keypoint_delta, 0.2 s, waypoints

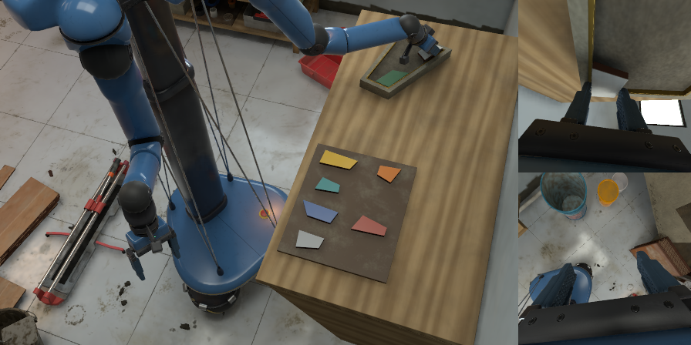R -369 1312 603, 5 95 -32, -77 -17 -62, 94. L 467 1448 1436, 49 79 36, -60 1 80, 40. Base. Camera 1511, -7 83 55, 100 8 0

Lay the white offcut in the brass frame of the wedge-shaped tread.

R500500500 L499503500524500468477501531 B500500500
